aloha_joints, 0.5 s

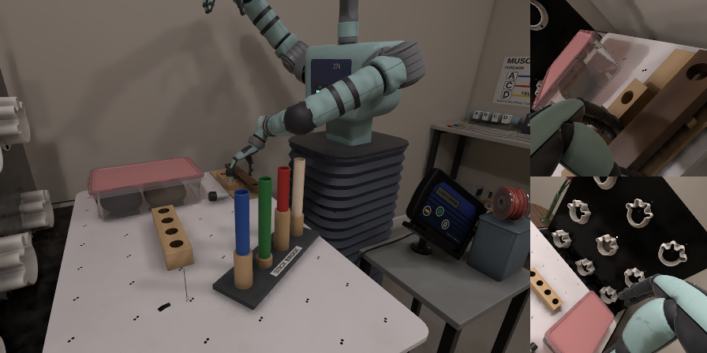R joints 142 58 -86 98 -109 106 -143, 427 -70 557, 0 0 -100, 100 0 0, 81, tips 13 -10 103, 18 89 104, 3 89 105. L joints 74 -4 -93 85 62 -107 142, 341 -165 33, 1 0 -100, -100 9 -1, 52, tips 13 -7 105, 18 -72 106, 3 -71 105. Torso joints 273. Base. Camera 814 762 429, -49 -79 -36, -85 52 1
[1.292, -0.077, -1.618, 1.484, 1.086, -1.861, 2.484, 0.65, 0.013, -0.007, 0.105, 0.018, -0.072, 0.106, 0.003, -0.071, 0.105, 2.474, 1.017, -1.502, 1.716, -1.909, 1.849, -2.503, 1.00, 0.013, -0.010, 0.103, 0.018, 0.089, 0.104, 0.003, 0.089, 0.105, 0.273, 0.000, 0.000, 0.000]

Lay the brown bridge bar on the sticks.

[1.292, -0.075, -1.619, 1.486, 1.084, -1.858, 2.483, 0.36, 0.013, -0.020, 0.105, 0.018, -0.061, 0.106, 0.004, -0.058, 0.106, 2.474, 1.017, -1.502, 1.716, -1.909, 1.849, -2.503, 1.00, 0.013, -0.010, 0.103, 0.018, 0.089, 0.104, 0.003, 0.089, 0.105, 0.273, 0.000, 0.000, 0.000]
